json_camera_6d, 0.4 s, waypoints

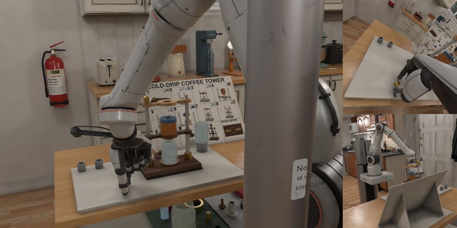R -135 208 930, 4 97 25, 1 -25 97, 18, tips 21 39 177, 22 94 178, 9 62 105, -14 57 94, -31 55 85. Camera 466, -4 -97 -25
{"arm": {"position": [-0.135, 0.208, 0.930], "rotation": [-0.999, 0.031, 0.021, 0.013, -0.248, 0.969], "gripper": 0.018, "thumb": [0.021, 0.039, 0.177], "index": [0.022, 0.094, 0.178], "middle": [0.009, 0.062, 0.105], "ring": [-0.014, 0.057, 0.094], "little": [-0.031, 0.055, 0.085]}}

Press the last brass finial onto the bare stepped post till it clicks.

{"arm": {"position": [-0.134, 0.212, 0.931], "rotation": [-0.999, 0.029, 0.023, 0.014, -0.250, 0.968], "gripper": 0.007, "thumb": [0.021, 0.045, 0.177], "index": [0.023, 0.084, 0.178], "middle": [0.009, 0.062, 0.105], "ring": [-0.014, 0.057, 0.094], "little": [-0.030, 0.055, 0.085]}}
